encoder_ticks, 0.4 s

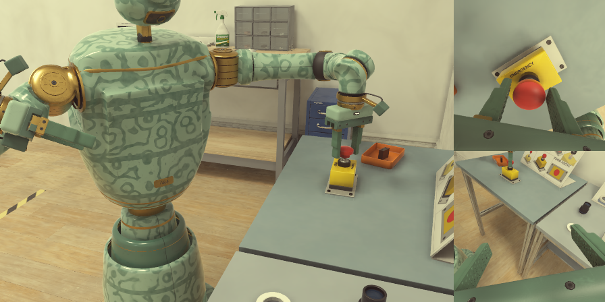R joints 44 58 6 114 -96 105 -87, 452 -266 1099, 24 85 -47, 94 -7 35, 110. L joints 98 67 -77 106 -131 122 -12, 486 365 945, 0 0 -100, -14 -99 0, 49. Torso joints 237. Base. Camera 1137 -410 1345, -78 50 -38, 54 84 -2
2552,2704,2115,3351,958,3240,1063,110,3164,2814,1166,3250,555,3437,1912,49,237,0,0,2048

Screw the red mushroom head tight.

2552,2704,2115,3351,958,3240,1063,110,3098,2807,1250,3253,509,3481,2456,49,237,0,0,2048
